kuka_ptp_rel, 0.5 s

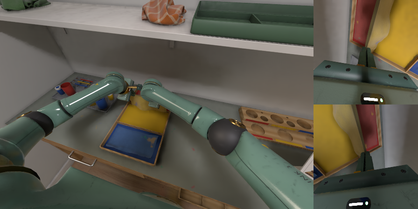R joints 68 -20 -79 48 51 -89 7, 566 143 137, 57 0 -82, 82 0 57, 2. L joints 40 47 -42 101 59 -82 -27, 565 307 137, 57 0 -82, -82 -1 -57, 2. Torso joints 381. Base. Head 17 49. Camera 127 23 615, 63 19 -75, 29 -96 0

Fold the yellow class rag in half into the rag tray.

R: PTP_REL {A1 -3.26, A2 0.39, A3 -1.55, A4 1.15, A5 -1.68, A6 0.21, A7 1.73}
R: GRIP(0.0)
L: PTP_REL {A1 -3.51, A2 0.78, A3 -0.82, A4 0.62, A5 -2.42, A6 2.65, A7 0.35}
L: GRIP(0.0)
